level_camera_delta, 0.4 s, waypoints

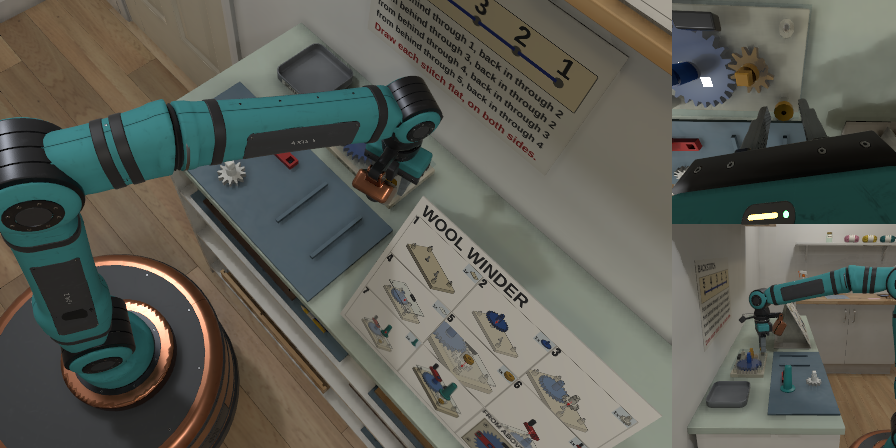R 146 947 561, 0 100 0, 83 0 -55, 40. Base. Camera 1001, 4 90 44, 100 -4 0

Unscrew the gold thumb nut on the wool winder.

R500500500500500500470 B500500500
